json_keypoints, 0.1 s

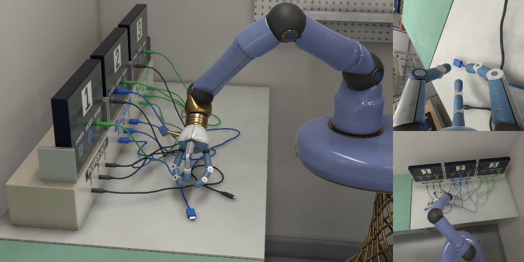R 510 288 866, 3 76 -65, -5 -65 -76, 33, tips 0 -25 147, 21 12 147, -21 12 146. Base. Camera 338 1647 1645, 10 -90 -42, -99 -12 1
{"arm": {"points": [507.0, 196.8, 944.5, 511.7, 305.0, 886.4, 509.1, 270.4, 846.1], "thumb": [0.0, -25.2, 146.6], "index": [21.0, 12.2, 146.5], "middle": [-20.9, 12.3, 146.4]}, "base": [0.0, 0.0, 0.000]}

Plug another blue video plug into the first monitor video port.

{"arm": {"points": [509.0, 194.7, 928.9, 504.3, 306.6, 877.9, 505.6, 274.0, 834.9], "thumb": [0.0, -25.4, 146.2], "index": [21.5, 12.6, 146.7], "middle": [-21.4, 12.7, 146.6]}, "base": [0.2, 0.0, 0.000]}
